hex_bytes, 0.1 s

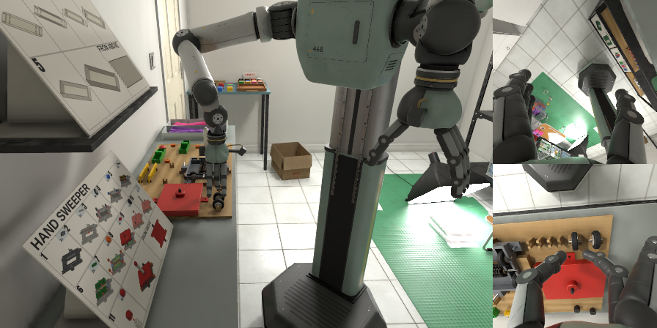R -94 507 976, 0 100 0, 4 0 -100, 24, tips 0 -22 145, 23 102 130, 0 19 147, -23 100 131. L 297 242 514, 0 100 0, -72 0 69, 126, tips 0 76 145, 23 -74 147, 0 -74 147, -23 -74 147. Base. Camera 1400, 0 41 91, 100 0 0

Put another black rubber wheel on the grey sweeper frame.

800800826800800800CF28008008008008008008008008008008008008018047FF800800800000800800800800800800800800800800800800800800800
